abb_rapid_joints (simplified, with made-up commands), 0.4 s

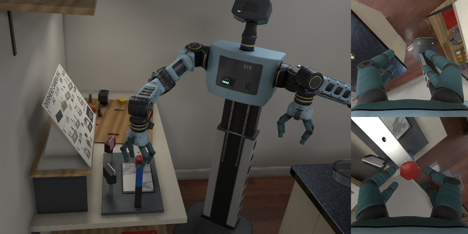R joints 73 10 -48 38 -131 98 111, 634 -184 255, 0 0 -100, 5 100 0, 53, tips 19 -35 131, 19 34 131, -19 34 131, -19 -34 131. L joints 83 79 -61 126 -78 108 -41, 361 301 400, 0 0 -100, 0 -100 0, 60, tips 19 38 131, 19 -38 131, -19 -37 131, -19 38 131. Torso joints 828. Base. Camera 1510 353 978, -81 -37 -46, -46 89 9
T_ROB_R: MoveAbsJ [72.8,9.8,-47.9,37.8,-131.2,97.9,111.1], v10, fine, tool0;
T_ROB_R: g_MoveTo 53.0;
T_ROB_R: Set_thumb [19.0,-34.7,130.8];
T_ROB_R: Set_index [18.6,34.5,131.0];
T_ROB_R: Set_middle [-18.6,33.9,131.1];
T_ROB_R: Set_ring [-18.6,-33.8,131.2];
T_ROB_L: MoveAbsJ [82.7,78.7,-61.0,126.4,-77.8,108.1,-40.7], v10, fine, tool0;
T_ROB_L: g_MoveTo 60.2;
T_ROB_L: Set_thumb [18.6,38.4,130.8];
T_ROB_L: Set_index [18.6,-38.0,131.0];
T_ROB_L: Set_middle [-18.6,-37.4,131.2];
T_ROB_L: Set_ring [-18.6,37.6,131.0];
Set_torso [828.1];
Set_base [0.0,0.0,0.0];

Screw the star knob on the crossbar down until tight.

T_ROB_R: MoveAbsJ [73.3,10.8,-53.4,40.7,-126.0,97.1,66.3], v60, fine, tool0;
T_ROB_R: g_MoveTo 52.4;
T_ROB_R: Set_thumb [19.0,-34.5,130.8];
T_ROB_R: Set_index [18.6,34.1,130.9];
T_ROB_R: Set_middle [-18.6,33.1,131.0];
T_ROB_R: Set_ring [-18.6,-33.3,131.0];
T_ROB_L: g_MoveTo 60.3;
T_ROB_L: Set_thumb [18.6,38.7,130.8];
T_ROB_L: Set_index [18.6,-37.3,130.5];
T_ROB_L: Set_middle [-18.6,-37.7,131.2];
T_ROB_L: Set_ring [-18.6,38.0,131.0];
